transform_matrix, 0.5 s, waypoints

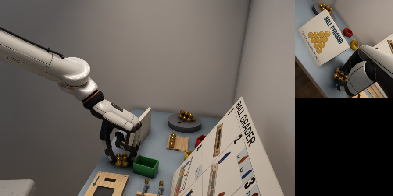R 474 151 22, 1 -16 -99, 100 1 1, 19, tips 21 36 177, 21 91 178, 9 62 96, -14 57 85, -30 57 77. Base. Camera 491 -522 484, 7 93 -37, 100 -7 3
matrix: -0.012 1.000 0.008 0.474 0.987 0.013 -0.160 0.151 -0.160 0.006 -0.987 0.022; gripper: 0.019; thumb: 0.021 0.036 0.177; index: 0.021 0.091 0.178; middle: 0.009 0.062 0.096; ring: -0.014 0.057 0.085; little: -0.030 0.057 0.077
base: 0.000 0.000 0.000

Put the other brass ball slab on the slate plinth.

matrix: -0.004 1.000 0.008 0.477 0.986 0.005 -0.169 0.150 -0.169 0.007 -0.986 0.056; gripper: 0.004; thumb: 0.023 0.056 0.172; index: 0.024 0.071 0.173; middle: 0.009 0.062 0.090; ring: -0.014 0.060 0.080; little: -0.030 0.058 0.073
